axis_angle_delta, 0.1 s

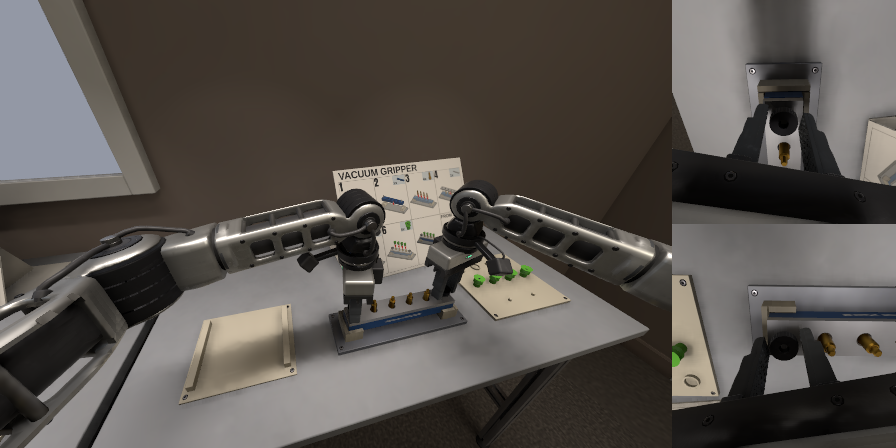R 450 -281 70, 0 0 -100, -36 93 0, 33. L 424 -78 72, 0 0 -100, 99 -11 0, 33. Base. Camera 130 -10 435, 86 -10 -50, -11 -99 0

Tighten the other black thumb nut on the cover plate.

right position: 0.0 0.0 0.0; rotation: 0.40 0.06 0.91 0.1; gripper: 0.1
left position: 0.0 0.0 0.0; rotation: -0.15 -0.38 -0.91 0.1; gripper: 0.4
